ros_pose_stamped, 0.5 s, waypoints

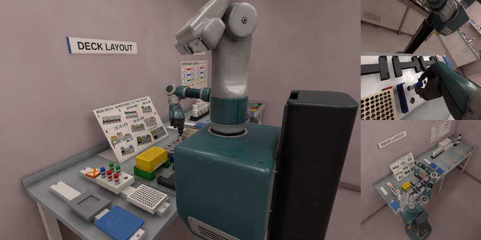R 436 -409 136, 1 0 -100, -71 71 -1, 4, tips 15 34 124, 16 62 125, 7 45 64, -10 42 57, -22 41 52. Base. Camera -66 356 489, 52 -80 -30, -84 -54 -4
pose: {position: {x: 0.4356, y: -0.4087, z: 0.1358}, orientation: {x: -0.382, y: 0.924, z: 0.000, w: 0.006}}
gripper: {position: 0.0044}
thumb: {thumb_x: 0.0151, thumb_y: 0.0341, thumb_z: 0.1243}
index: {index_x: 0.0157, index_y: 0.0624, index_z: 0.1254}
middle: {middle_x: 0.0065, middle_y: 0.0446, middle_z: 0.0641}
ring: {ring_x: -0.0101, ring_y: 0.0425, ring_z: 0.0568}
little: {little_x: -0.0216, little_y: 0.0412, little_z: 0.0519}
base: {forward: 0.0000, left: 0.0000, turn_left: 0.000}

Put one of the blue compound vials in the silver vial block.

pose: {position: {x: 0.4357, y: -0.4094, z: 0.1251}, orientation: {x: -0.381, y: 0.924, z: 0.002, w: -0.003}}
gripper: {position: 0.0000}
thumb: {thumb_x: 0.0155, thumb_y: 0.0396, thumb_z: 0.1229}
index: {index_x: 0.0164, index_y: 0.0565, index_z: 0.1238}
middle: {middle_x: 0.0065, middle_y: 0.0447, middle_z: 0.0648}
ring: {ring_x: -0.0102, ring_y: 0.0425, ring_z: 0.0567}
little: {little_x: -0.0211, little_y: 0.0411, little_z: 0.0526}
base: {forward: 0.0000, left: -0.0002, turn_left: 0.000}
